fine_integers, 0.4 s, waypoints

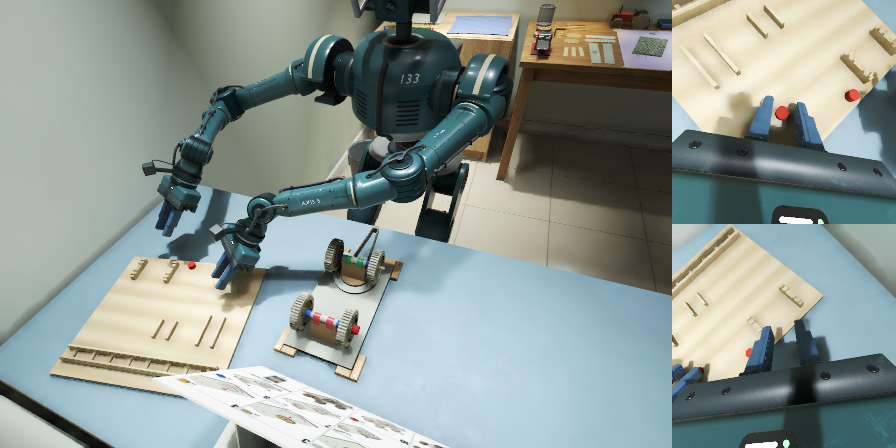R 616 -356 99, 69 -16 -71, -22 -97 0, 27. L 639 -165 40, 61 -35 -71, -50 -87 0, 27. Base. Camera 921 402 712, -58 -44 -69, -53 84 -9
61580,-35610,9860,28034,-3142,11650,2699,63904,-16497,4038,26436,-7043,10835,2729,0,0,0

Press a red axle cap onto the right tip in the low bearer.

61583,-35614,9843,28037,-3141,11647,2699,63984,-16463,3778,26438,-7019,10847,2729,-1,-3,0
